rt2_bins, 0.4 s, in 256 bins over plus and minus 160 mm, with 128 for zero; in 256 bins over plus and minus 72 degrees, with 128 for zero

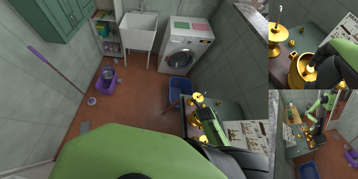R 338 -417 233, 6 0 -100, 28 -96 1, 33, tips 15 23 124, 24 71 125, 6 71 126, -10 40 66. Base. Camera 113 12 886, 47 9 -88, 18 -98 0

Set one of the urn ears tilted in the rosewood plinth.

0 124 161 134 129 125 156 166 128 128 128 128 128 128 128 128 128 128 128 128 128 128 128
